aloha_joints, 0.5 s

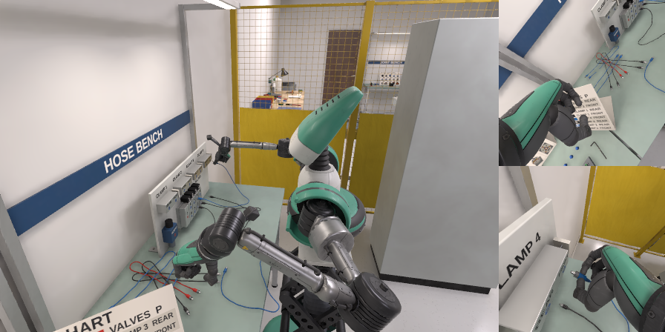R joints 75 66 -69 79 40 -81 118, 589 -544 218, 47 0 -88, -7 -100 -4, 1, tips 19 35 106, 20 56 107, 6 46 62, -11 43 55, -23 42 51. L joints 103 115 -68 111 114 -88 -23, 290 482 380, 0 0 -100, -91 42 0, 10, tips 17 -29 107, 18 -65 108, 6 -44 74, -10 -40 66, -21 -39 60. Torso joints 334. Base. Camera 77 950 886, 18 -90 -40, -98 -20 -1
[1.806, 1.998, -1.182, 1.929, 1.989, -1.536, -0.404, 0.10, 0.017, -0.029, 0.107, 0.018, -0.065, 0.108, 0.006, -0.044, 0.074, -0.010, -0.040, 0.066, -0.021, -0.039, 0.060, 1.305, 1.144, -1.200, 1.374, 0.705, -1.408, 2.054, 0.01, 0.019, 0.035, 0.106, 0.020, 0.056, 0.107, 0.006, 0.046, 0.062, -0.011, 0.043, 0.055, -0.023, 0.042, 0.051, 0.334, 0.000, 0.000, 0.000]

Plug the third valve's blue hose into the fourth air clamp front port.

[1.806, 1.998, -1.182, 1.929, 1.989, -1.535, -0.404, 0.10, 0.017, -0.029, 0.106, 0.017, -0.065, 0.108, 0.006, -0.044, 0.075, -0.011, -0.040, 0.066, -0.021, -0.040, 0.059, 1.354, 1.060, -1.202, 1.252, 0.711, -1.476, 1.957, 0.00, 0.020, 0.042, 0.103, 0.021, 0.048, 0.102, 0.006, 0.046, 0.062, -0.010, 0.044, 0.056, -0.022, 0.042, 0.051, 0.334, 0.000, 0.000, 0.000]
